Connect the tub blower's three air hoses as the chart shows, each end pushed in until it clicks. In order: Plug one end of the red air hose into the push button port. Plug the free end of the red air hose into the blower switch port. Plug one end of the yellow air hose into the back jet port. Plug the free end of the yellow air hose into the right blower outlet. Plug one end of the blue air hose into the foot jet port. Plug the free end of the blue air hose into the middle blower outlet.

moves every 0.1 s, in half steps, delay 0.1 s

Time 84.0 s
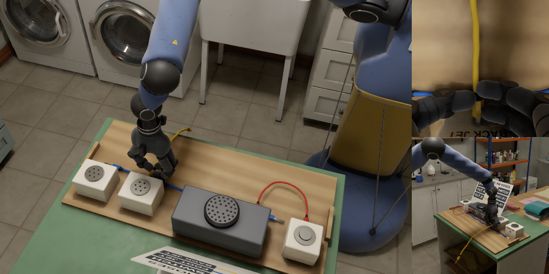C550 R461736416498600496591500459003t500483661i515504661m485512662e500594510

hold
hold
hold
hold
R504496500
R506496502
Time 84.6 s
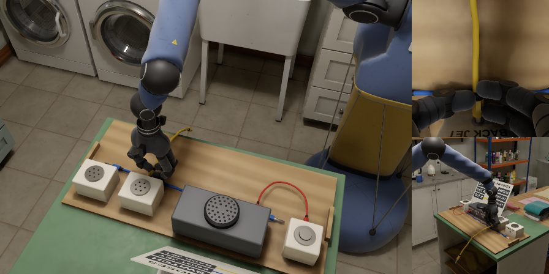C550 R461736416498600495591500459003t500483661i515504662m485512662e499594510

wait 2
R503496502500498500500
R500498504500494500500
R498498503500494500500
R498498499
R502496494
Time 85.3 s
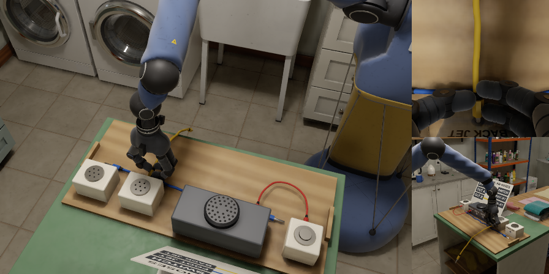C550 R460736416499600495593499462003t500484661i515505662m485513663e499594511

R501496491
R500496488
R500496486
R501496487
R503496488
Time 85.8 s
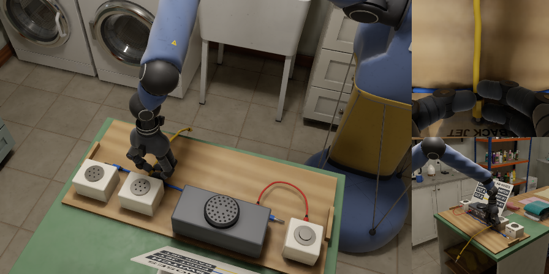C550 R460737416499600495592499462003t500483661i515505662m485512663e500594509

R503494488
R503494488
R504494486
R503494485
R503494485
